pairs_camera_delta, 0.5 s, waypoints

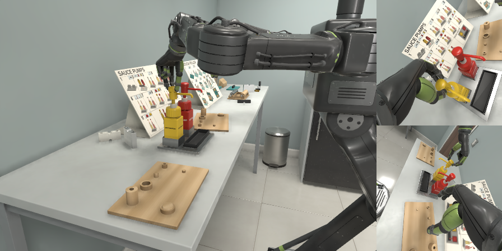R 143 -229 1139, 0 95 30, -63 23 -74, 83, tips 14 -2 124, 23 96 126, 6 95 126, -10 40 66, -22 39 59. L -52 -136 905, 0 95 32, 54 27 -80, 26, tips 15 -26 124, 24 -66 125, 6 -68 125, -10 -43 56, -22 -42 51. Base. Camera 372, 0 -95 -31

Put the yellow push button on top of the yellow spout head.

R: position x=+0 y=+0 z=+0 rotation rx=+0.0 ry=+0.0 rz=+0.0 grip=+1 thumb thumb_x=+0 thumb_y=+0 thumb_z=+0 index index_x=+0 index_y=+0 index_z=+0 middle middle_x=+0 middle_y=+0 middle_z=+0 ring ring_x=+0 ring_y=+0 ring_z=+0 little little_x=+0 little_y=+0 little_z=+0 | L: position x=+1 y=+6 z=+2 grip=-15 thumb thumb_x=+2 thumb_y=-21 thumb_z=-6 index index_x=-1 index_y=+10 index_z=-2 middle middle_x=+0 middle_y=+11 middle_z=-4 ring ring_x=+0 ring_y=+1 ring_z=+0 little little_x=+0 little_y=+0 little_z=+0 | base forward=+0 left=+0 turn_left=+0.0
